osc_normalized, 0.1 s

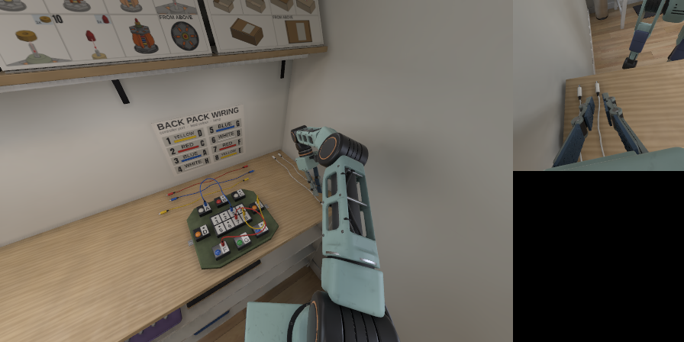R 565 -132 63, -47 -36 -81, -62 78 0, 21. Head 2 42. Camera 4 138 683, 74 3 -67, 4 -100 0

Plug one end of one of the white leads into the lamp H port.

[-0.013, -0.008, -0.013, -0.016, 0.016, -0.001, 0.69, 0.000, 0.000]
